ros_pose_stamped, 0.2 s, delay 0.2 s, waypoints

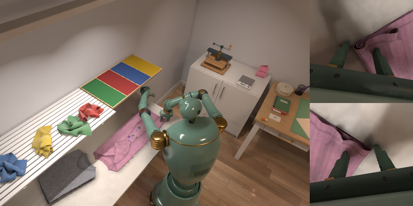R 485 14 795, 2 7 -100, -18 -98 -7, 54. L 681 142 796, -6 2 -100, -98 18 7, 52. Base. Camera -669 651 2302, 65 -29 -70, -34 -94 8
right_pose: {position: {x: 0.4846, y: 0.0136, z: 0.7946}, orientation: {x: -0.995, y: 0.090, z: -0.005, w: 0.035}}
right_gripper: {position: 0.0543}
left_pose: {position: {x: 0.6811, y: 0.1425, z: 0.7958}, orientation: {x: 0.640, y: -0.768, z: -0.026, w: 0.020}}
left_gripper: {position: 0.0518}
base: {forward: 0.0000, left: 0.0000, turn_left: 0.000}

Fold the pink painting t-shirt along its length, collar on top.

right_pose: {position: {x: 0.4863, y: 0.0237, z: 0.7931}, orientation: {x: -0.995, y: 0.090, z: -0.004, w: 0.034}}
right_gripper: {position: 0.0318}
left_pose: {position: {x: 0.6720, y: 0.1453, z: 0.7939}, orientation: {x: 0.640, y: -0.768, z: -0.027, w: 0.021}}
left_gripper: {position: 0.0321}
base: {forward: -0.0001, left: 0.0003, turn_left: 0.001}
